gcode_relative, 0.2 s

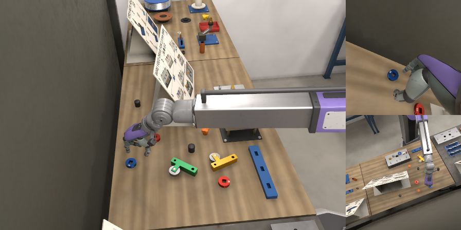R 866 -324 58, 0 0 -100, 89 -45 0, 31, tips 15 13 122, 15 82 123, 7 36 86, -8 31 78, -18 32 70. Base. Camera 843 373 834, -12 -74 -67, -98 21 -5

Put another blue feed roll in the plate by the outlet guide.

G91 G1 X16.5 Y1.1 Z-15.0 A0.0 B0.0 C0.0 S31.2
